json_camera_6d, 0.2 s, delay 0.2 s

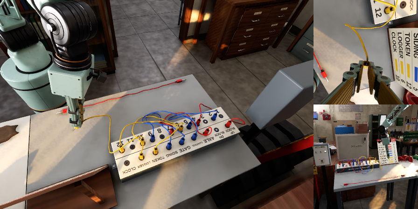R -284 54 600, -27 70 66, 2 69 -72, 13. Base. Camera 700, 5 -62 -79
{"arm": {"position": [-0.284, 0.054, 0.600], "rotation": [0.962, 0.181, 0.202, 0.020, 0.694, -0.719], "gripper": 0.013}, "base": [0.000, 0.000, 0.000]}

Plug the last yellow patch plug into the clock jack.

{"arm": {"position": [-0.238, 0.080, 0.557], "rotation": [0.993, 0.070, -0.099, -0.120, 0.699, -0.705], "gripper": 0.000}, "base": [0.000, 0.000, 0.000]}
